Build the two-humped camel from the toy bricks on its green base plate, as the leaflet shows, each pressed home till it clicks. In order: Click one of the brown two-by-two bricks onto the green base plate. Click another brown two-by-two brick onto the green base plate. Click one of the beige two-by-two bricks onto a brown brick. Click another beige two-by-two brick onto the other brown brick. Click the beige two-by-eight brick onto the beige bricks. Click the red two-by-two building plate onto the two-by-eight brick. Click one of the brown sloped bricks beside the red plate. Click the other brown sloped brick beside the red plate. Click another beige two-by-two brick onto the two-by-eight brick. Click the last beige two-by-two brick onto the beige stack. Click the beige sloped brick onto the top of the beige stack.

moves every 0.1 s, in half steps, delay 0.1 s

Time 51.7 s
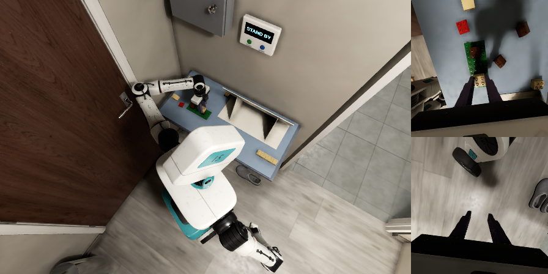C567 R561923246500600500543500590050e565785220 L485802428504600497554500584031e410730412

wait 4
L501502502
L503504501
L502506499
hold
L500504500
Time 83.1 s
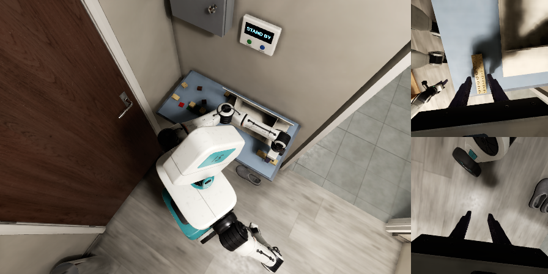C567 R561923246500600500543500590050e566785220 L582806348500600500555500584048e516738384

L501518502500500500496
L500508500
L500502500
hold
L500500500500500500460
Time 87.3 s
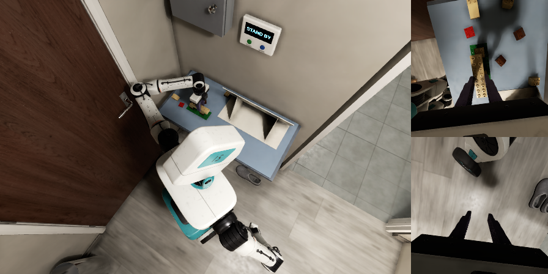C567 R561923246500600500543500590050e566785220 L482793427500600500554500584031e409729411

L477518531
L487520517
L494514506
hold
hold
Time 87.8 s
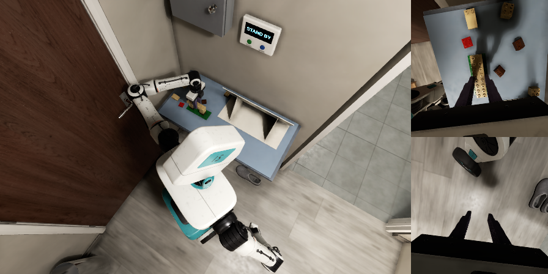C567 R561923246500600500543500590050e566785220 L477797433500600500554500584031e406729409

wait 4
L500502500
hold
L499502498
L499502498
hold
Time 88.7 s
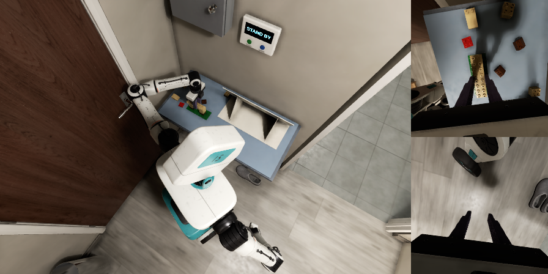C567 R561923246500600500543500590050e566785220 L477797433500600500554500584031e406729409

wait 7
L502502499
L502504499
hold
L500504500
L500506500
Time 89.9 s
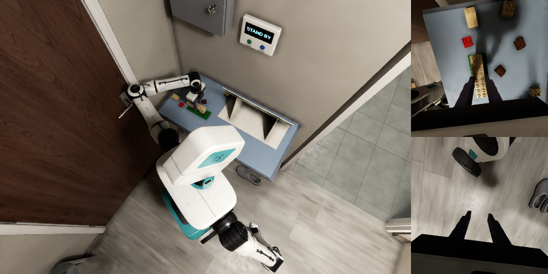C567 R561923246500600500543500590050e566785220 L477798432500600500554500584031e406729409

hold
hold
hold
hold
hold
hold
L498506501
hold
hold
L499506503
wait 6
L498504501
L497500502
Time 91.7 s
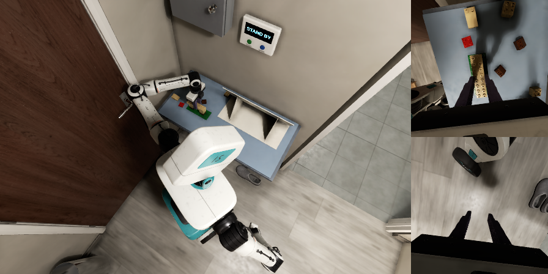C567 R561923246500600500543500590050e566785220 L477798432500600500554500584031e406729409

hold
L500498500
hold
hold
hold
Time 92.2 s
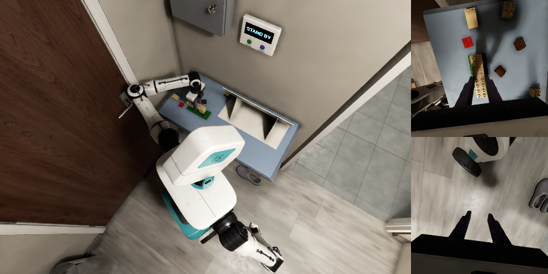C567 R561923246500600500543500590050e566785220 L477798433500600500554500584031e405729409

hold
hold
hold
hold
hold
L499502503
hold
L500504500
hold
hold
L500504500
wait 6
L500508500
L500512500
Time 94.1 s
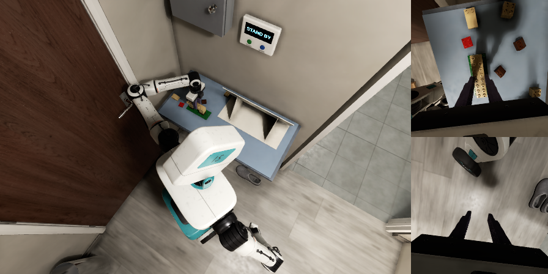C567 R561923246500600500543500590050e566785220 L477798433500600500554500584031e406729409

L500516500
L500518500
L498520501
L498522501
L498520501498500501500
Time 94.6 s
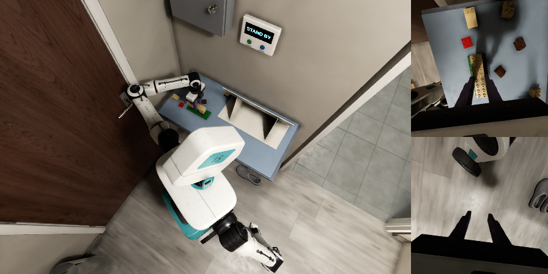C567 R561923245500600500543500590050e566785220 L477799433500600501554500584031e406729409

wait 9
L500510500
L500504500
L499500498
L499498498
L500496500
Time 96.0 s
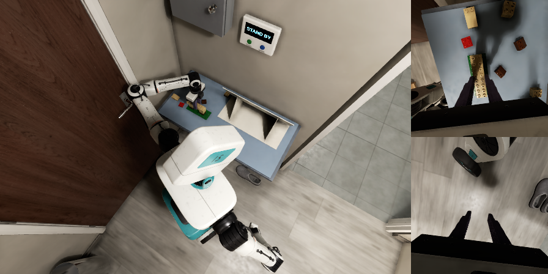C567 R561923245500600500543500590050e566785220 L477799433500600500554500584031e406729409

hold
hold
hold
L500502500
L500504500
hold
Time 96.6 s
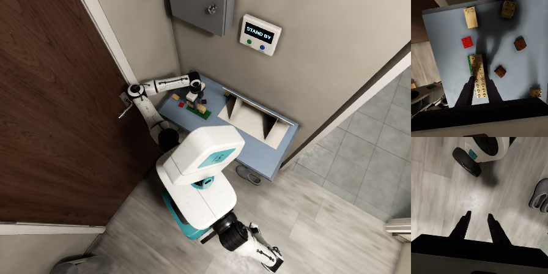C567 R561923246500600500543500590050e566785220 L477799433500600500554500584031e406729409

L500502500500500500515
L499500498500500500513
hold
L500500500
hold
L500490500
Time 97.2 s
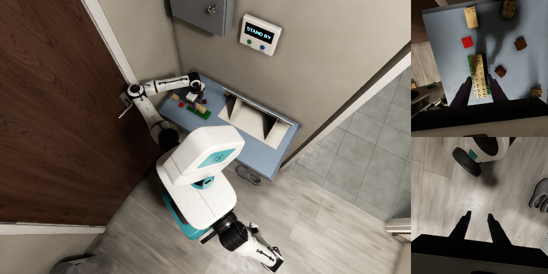C567 R561923246500600500543500590050e566785220 L477799433500600500554500584046e406729409

L500478500
L500464500
L500460500
L500474500
L500492500
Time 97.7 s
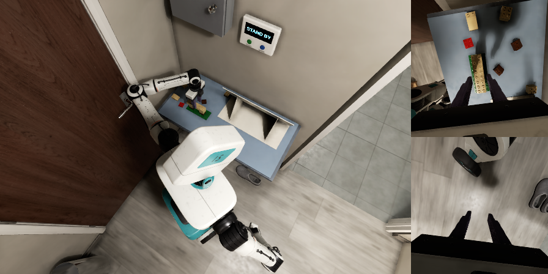C567 R561923246500600500543500590050e566785220 L477792433500600500554500584044e406728409

hold
hold
L489500505
L477498509500498500500
L468498513500494500500e479504485
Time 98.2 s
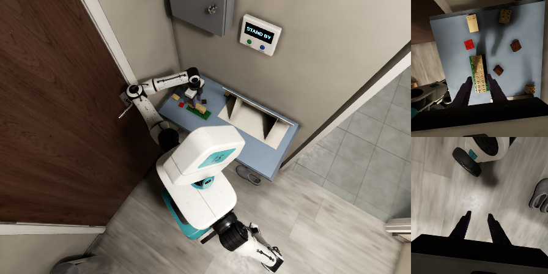C567 R561923246500600500543500590050e566785220 L475791433500600500554500584044e405728409

L463500516500492500504
L456500520500492500500
L451500523500490500500
L448502522500490500500e473500479
L447506521500490500500
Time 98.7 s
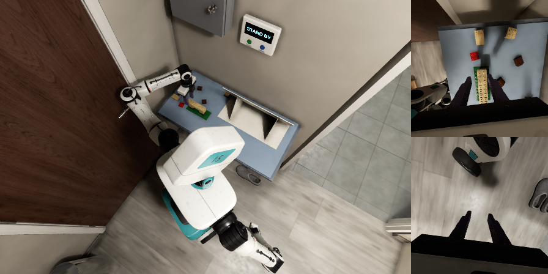C567 R561923246500600500543500590050e566785219 L464791438500600500547500588048e398728403

L450514519500490500500
L456524515501492502500
L465534512501494502500
L473540505
L483540503
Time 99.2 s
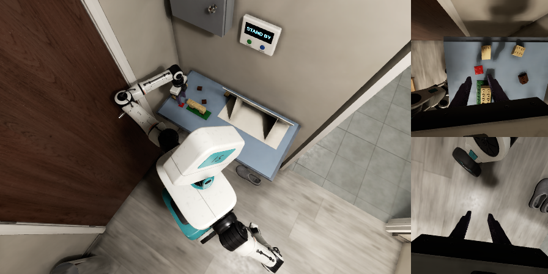C567 R561923246500600500543500590050e566785219 L452797442500600500541500591048e392727397

L489538502
L494534501
L498526501
L500514500
hold
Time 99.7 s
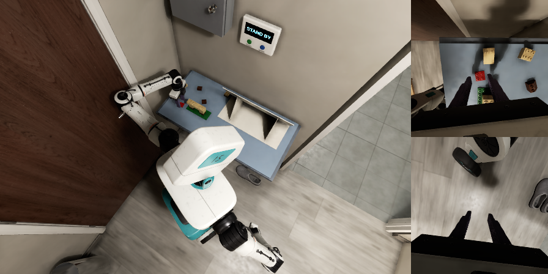C567 R561923246500600500543500590050e566785219 L450806443499600500541501591048e392727397

hold
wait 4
L501504502500498500503
L499510503500498500496e502508503
L498514501
L498514501
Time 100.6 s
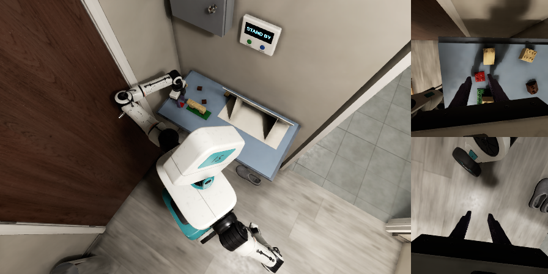C567 R561923246500600500543500590050e566785219 L450807443499600500540500592048e392727397

L500514500500500500505
L500514500500500500490
L500514500
L501510502500500500503
L501506502
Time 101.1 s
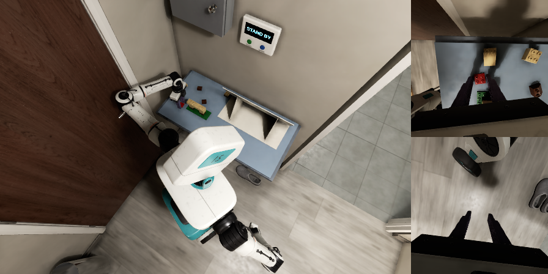C567 R561923246500600500543500590050e566785219 L449811443499600500540501592041e392727397

hold
hold
hold
hold
hold
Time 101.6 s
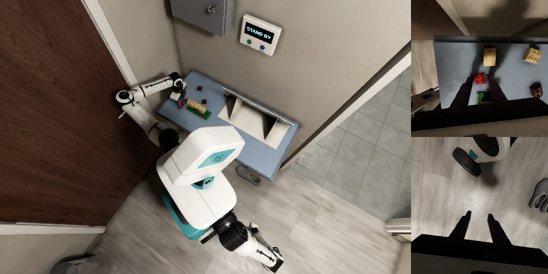C567 R561923246500600500543500590050e566785219 L449812443500600500540500592044e392727397

hold
L500500500500500500460
L500500500500500500460
L500500500500500500460
hold
L502500499500500500460
hold
L500500500
hold
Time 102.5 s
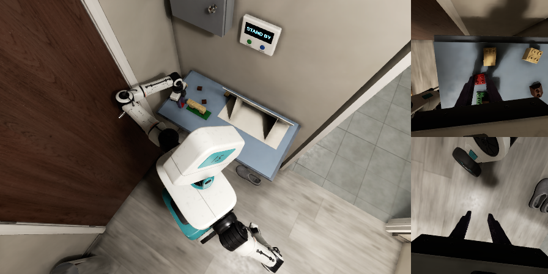C567 R561923246500600500543500590050e566785219 L450812443500600500540500592031e392727398

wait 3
L500490500
L500482500500502500500
L502474499500504500500
L502470499500504500500
L503462501500504500500
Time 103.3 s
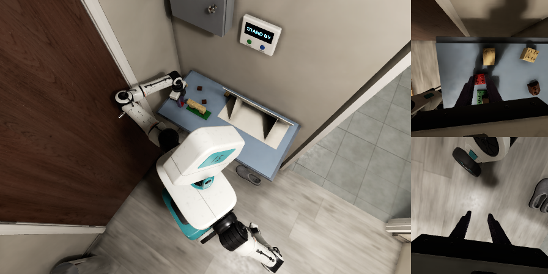C567 R561923246500600500543500590050e566785219 L450808443500600500541500591031e392727397

L503456501500506500500
L506454499498506501500
L510456497498506501500
L518462496500508500500
L529468494500510500500
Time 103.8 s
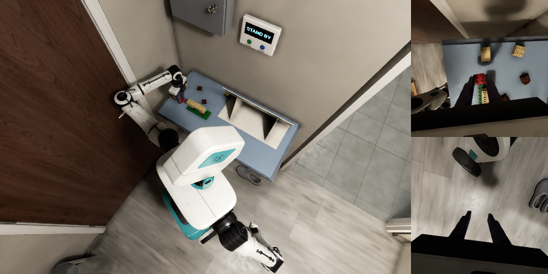C567 R561923246500600500543500590050e566785219 L451797443499600500546501589031e392727397

L537476492500510500500
L542484488500508500500
L544490487500506500500
L542496484500504500500
L541500482499504498500
